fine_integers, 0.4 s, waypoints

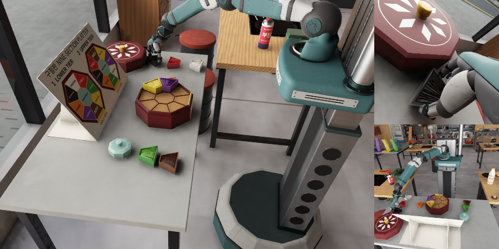R 717 -331 28, -5 16 -99, 79 -60 -14, 38, tips 15 11 125, 15 84 125, 6 44 69. Base. Camera 271 964 793, 15 -73 -67, -97 -23 3
71738,-33055,2796,-26680,-13160,-327,3776,1501,1097,12456,1489,8364,12547,619,4382,6868,0,0,0

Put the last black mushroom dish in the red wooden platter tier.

71725,-32721,5579,-26655,-13171,-341,2276,1593,2422,12338,1600,7008,12443,619,4384,6521,0,0,-3
